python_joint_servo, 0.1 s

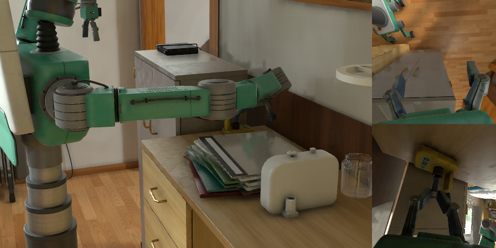R joints 90 21 86 51 144 69 102, 666 -83 90, -8 80 -60, -100 -9 0, 14. L joints 162 -3 -49 100 17 -71 -53, 364 547 285, 0 0 -100, 0 100 0, 116. Torso joints 231. Base. Camera -365 -1557 592, 46 84 -29, 87 -49 -1
right.servo_j([1.568, 0.375, 1.509, 0.886, 2.509, 1.208, 1.785])
right.gripper.move(0.014)
left.servo_j([2.829, -0.057, -0.855, 1.741, 0.289, -1.245, -0.918])
left.gripper.move(0.116)
torso.move(0.231)
base.move(0.000, 0.000, 0.000)

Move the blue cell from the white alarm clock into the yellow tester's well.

right.servo_j([1.565, 0.375, 1.508, 0.889, 2.508, 1.204, 1.783])
right.gripper.move(0.001)
